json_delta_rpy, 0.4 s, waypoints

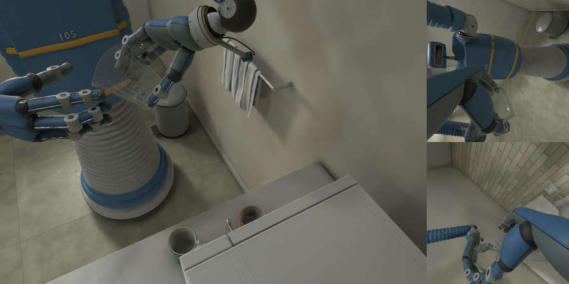R 587 0 447, -25 97 -7, 96 26 12, 154, tips 26 -17 196, 37 167 198, 7 168 200, -22 168 194. L 560 147 373, 10 -74 -66, 99 10 3, 98, tips 28 -11 198, 37 -134 200, 7 -136 199, -22 -138 193. Camera 1185 45 882, -56 28 -78, 44 90 0

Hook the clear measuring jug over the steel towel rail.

{"right": {"position": {"x": -1.4, "y": 8.3, "z": -1.5}, "thumb": {"thumb_x": 0.0, "thumb_y": 1.0, "thumb_z": 0.0}, "ring": {"ring_x": 0.0, "ring_y": -1.0, "ring_z": 0.0}}, "left": {"position": {"x": 0.0, "y": 0.1, "z": 0.4}, "grip": 0.54, "thumb": {"thumb_x": 0.5, "thumb_y": -33.9, "thumb_z": -3.1}, "index": {"index_x": -0.1, "index_y": 18.2, "index_z": -1.1}, "middle": {"middle_x": 0.1, "middle_y": 9.8, "middle_z": -1.1}, "ring": {"ring_x": 0.2, "ring_y": 3.5, "ring_z": -0.1}}}
